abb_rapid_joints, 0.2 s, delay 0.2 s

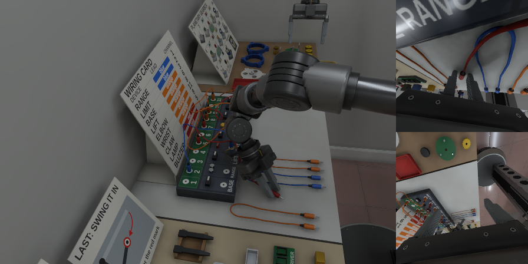R joints 144 75 -132 123 -73 34 51, 381 -392 244, 0 42 -91, -100 0 0, 100. L joints 94 -10 -142 68 -71 49 -52, 455 131 17, -52 30 -80, -50 -87 0, 22. Torso joints 710. Base. Camera 469 762 739, 23 -75 -63, -97 -23 -8
T_ROB_R: MoveAbsJ [144.2,74.7,-131.7,122.5,-72.9,34.0,51.0], vmax, fine, tool0;
T_ROB_R: g_MoveTo 99.9;
T_ROB_L: MoveAbsJ [94.1,-10.3,-141.7,67.9,-71.4,49.3,-52.2], vmax, fine, tool0;
T_ROB_L: g_MoveTo 22.4;
Set_torso [710.2];
Set_base [0.0,0.0,0.0];

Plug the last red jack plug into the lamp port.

T_ROB_L: MoveAbsJ [94.1,-10.4,-141.7,67.8,-71.4,49.4,-52.2], vmax, fine, tool0;
T_ROB_L: g_MoveTo 0.4;
Set_base [0.1,0.0,0.0];
